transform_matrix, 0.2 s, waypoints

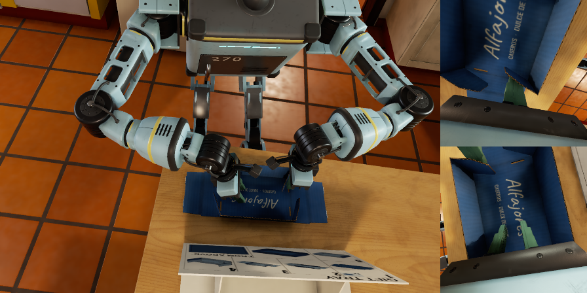R 505 -26 17, 4 43 -90, 100 -10 0, 30. L 485 119 25, 0 0 -100, -99 10 0, 0. Base. Camera 982 -192 942, -56 11 -82, 6 99 9
right matrix: 0.090 0.995 0.043 0.505 0.899 -0.100 0.426 -0.026 0.428 0.001 -0.904 0.017; gripper: 0.030
left matrix: -0.100 -0.995 -0.001 0.485 -0.995 0.100 -0.005 0.119 0.005 0.001 -1.000 0.025; gripper: 0.000
base: 0.000 0.000 0.000

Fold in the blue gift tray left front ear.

right matrix: 0.093 0.995 0.038 0.505 0.903 -0.100 0.417 -0.026 0.419 -0.005 -0.908 0.005
left matrix: -0.100 -0.995 -0.002 0.481 -0.995 0.100 -0.006 0.108 0.006 0.002 -1.000 0.025
